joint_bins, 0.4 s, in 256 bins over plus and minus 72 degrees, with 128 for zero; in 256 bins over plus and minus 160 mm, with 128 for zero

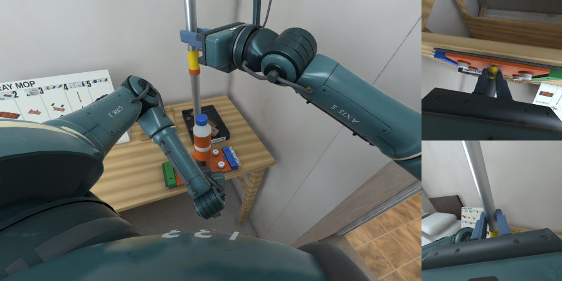R joints 80 -2 -70 89 -125 23 -157, 425 290 458, 20 98 -3, 98 -20 0, 21. L joints 77 32 -134 120 19 -104 -30, 392 250 40, 65 51 -57, -62 78 0, 19. Torso joints 356. Base. Head 32 46. Camera 98 42 566, 60 37 -72, 52 -85 0

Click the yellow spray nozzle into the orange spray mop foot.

128 128 128 128 128 128 128 0 126 127 128 126 127 129 129 0 128 128 128 128 128 128
